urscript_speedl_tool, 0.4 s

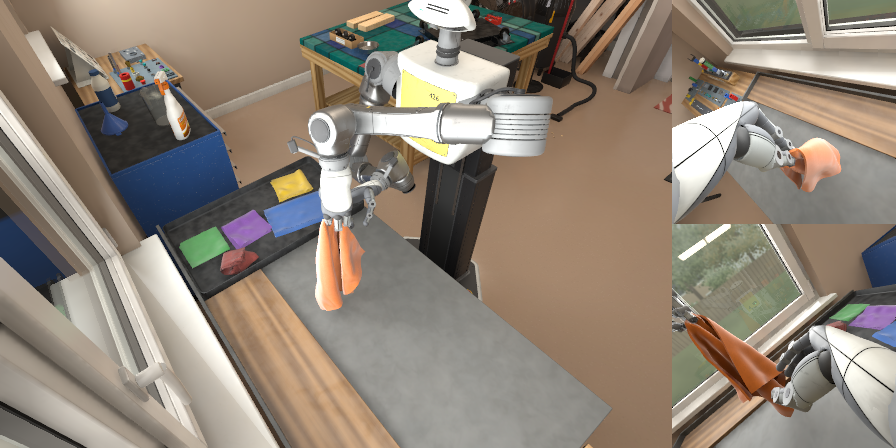R 9 827 810, -6 33 -94, -100 0 6, 25, tips 15 30 134, 25 71 135, 6 72 135, -11 72 131. L -53 658 655, -3 95 31, -8 -31 95, 0, tips 17 -43 136, 27 -54 136, 6 -56 136, -11 -51 131. Base. Camera 1061, -5 72 70, 100 7 0

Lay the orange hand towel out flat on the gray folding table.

speedl(in_tool([0.002, -0.008, 0.008, -0.05, -0.01, 0.03]), a=5) # right
rq_move(199) # right
set_thumb([0.001, 0.010, -0.004]) # right
set_index([0.000, -0.003, -0.001]) # right
set_middle([0.000, -0.003, 0.000]) # right
set_ring([0.000, -0.010, 0.000]) # right
speedl(in_tool([0.000, 0.000, 0.000, 0.00, 0.00, 0.00]), a=5) # left
rq_move(255) # left
set_thumb([0.000, 0.000, 0.000]) # left
set_index([0.000, 0.000, 0.000]) # left
set_middle([0.000, 0.000, 0.000]) # left
set_ring([0.000, 0.000, 0.000]) # left
set_base([0.000, 0.000, 0.000])
